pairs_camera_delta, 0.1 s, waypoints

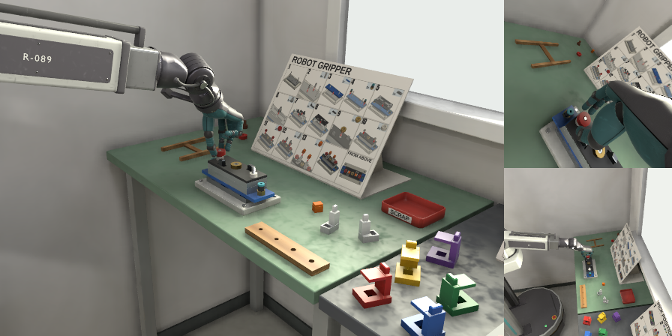R -78 -48 1256, 0 93 37, 49 -32 81, 32, tips 15 24 122, 24 71 123, 6 71 123, -8 31 78, -18 32 70. Base. Camera 529, 0 -93 -38

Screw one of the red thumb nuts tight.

position x=+0 y=-1 z=+1 rotation rx=+0.4 ry=-37.3 rz=-14.7 thumb thumb_x=+0 thumb_y=+0 thumb_z=+0 index index_x=+0 index_y=+0 index_z=+0 middle middle_x=-1 middle_y=+0 middle_z=+0 ring ring_x=+0 ring_y=+0 ring_z=+0 little little_x=+0 little_y=+0 little_z=+0 | base forward=+0 left=+0 turn_left=+0.0
